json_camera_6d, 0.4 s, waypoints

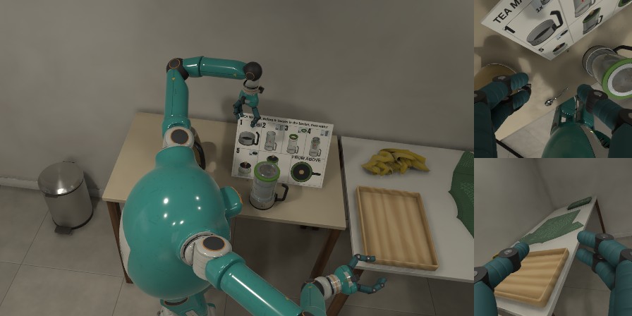R 455 368 1378, 94 -21 27, 30 89 -34, 55, tips 0 -36 145, 12 35 146, -12 35 146. L 38 -159 1734, -9 70 71, 70 55 -46, 55, tips 0 37 146, 12 -36 147, -12 -35 146. Base. Camera 1469, 7 -69 -72
{"right": {"position": [0.455, 0.368, 1.378], "rotation": [0.174, -0.399, -0.900, 0.299, 0.893, -0.338], "gripper": 0.055, "thumb": [0.000, -0.036, 0.145], "index": [0.012, 0.035, 0.146], "middle": [-0.012, 0.035, 0.146]}, "left": {"position": [0.038, -0.159, 1.734], "rotation": [0.709, -0.459, 0.536, 0.700, 0.550, -0.455], "gripper": 0.055, "thumb": [0.000, 0.037, 0.146], "index": [0.012, -0.036, 0.147], "middle": [-0.012, -0.035, 0.146]}, "base": [0.000, 0.000, 0.000]}

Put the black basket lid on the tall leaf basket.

{"right": {"position": [0.453, 0.367, 1.376], "rotation": [0.172, -0.399, -0.901, 0.299, 0.892, -0.338], "gripper": 0.055, "thumb": [0.000, -0.036, 0.145], "index": [0.012, 0.036, 0.146], "middle": [-0.012, 0.036, 0.146]}, "left": {"position": [0.036, -0.159, 1.733], "rotation": [0.709, -0.461, 0.534, 0.701, 0.549, -0.456], "gripper": 0.055, "thumb": [0.000, 0.037, 0.146], "index": [0.012, -0.035, 0.147], "middle": [-0.012, -0.035, 0.146]}, "base": [0.056, -0.016, -0.084]}
